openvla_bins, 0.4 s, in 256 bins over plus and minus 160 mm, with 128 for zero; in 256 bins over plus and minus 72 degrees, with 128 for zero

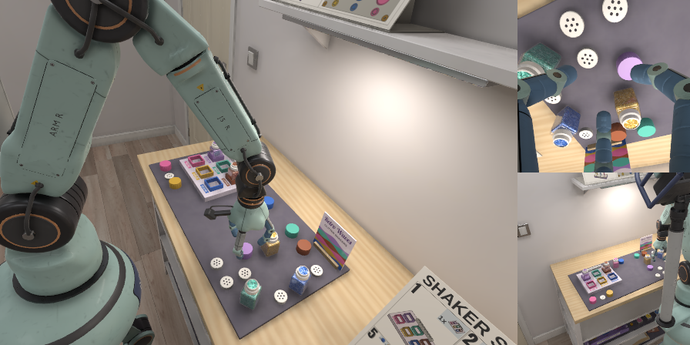R -34 180 707, -10 79 61, 31 -55 77, 62, tips 0 -39 146, 34 19 146, -34 20 146. Base. Camera 685, 10 -79 -60

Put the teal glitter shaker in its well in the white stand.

144 170 77 127 137 135 112 128 128 128 128 128 128 128 128 128 128 128 128
